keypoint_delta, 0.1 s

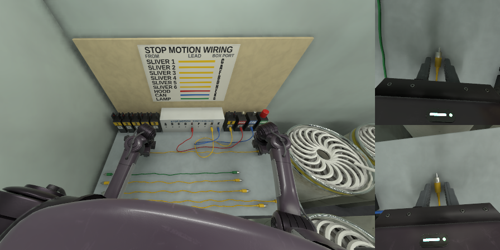R 414 662 327, 26 96 0, 0 0 -100, 28. L -237 662 318, -26 97 0, -1 -1 100, 28. Base. Head 10 52. Camera 680, 0 79 61, 100 0 0

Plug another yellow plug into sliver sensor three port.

R501503500 L500503501 B500500500
